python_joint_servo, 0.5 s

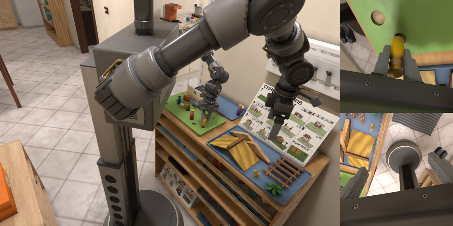R joints 133 -1 -136 98 -38 37 -165, 517 -59 410, 0 0 -100, -11 -99 0, 110. L joints 41 66 -78 120 -61 -21 64, 290 344 73, -7 -22 -97, 92 35 -15, 23. Torso joints 931. Base. Camera 295 -686 862, -17 79 -59, 97 24 4
right.servo_j([2.324, -0.025, -2.376, 1.717, -0.661, 0.641, -2.874])
right.gripper.move(0.110)
left.servo_j([0.707, 1.150, -1.369, 2.091, -1.063, -0.363, 1.111])
left.gripper.move(0.023)
torso.move(0.931)
base.move(0.000, 0.000, 0.000)

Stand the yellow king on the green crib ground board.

left.servo_j([0.700, 1.145, -1.371, 2.078, -1.053, -0.365, 1.099])
left.gripper.move(0.000)
